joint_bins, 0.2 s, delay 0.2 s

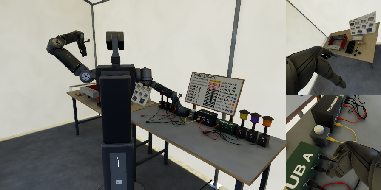R joints 74 3 120 88 -65 -35 58, 375 -594 887, 57 -20 -79, -77 -47 -44, 15, tips 14 20 91, 14 58 92, 5 37 62, -8 34 56, -17 32 50. L joints -8 131 35 97 116 -70 30, 480 305 1427, 0 0 -100, -100 0 0, 81, tips 13 10 103, 18 -89 104, 3 -90 105, -11 -90 102, -24 -88 86. Torso joints 853. Base. Camera -1325 -78 1570, 96 -8 -28, -8 -100 0

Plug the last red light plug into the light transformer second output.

128 128 128 128 128 128 128 50 128 128 128 128 128 128 128 128 128 128 128 128 128 128 128 128 128 128 128 128 128 128 255 128 128 128 128 128 128 128 128 128 128 128 128 128 128 128 128 128 128 128
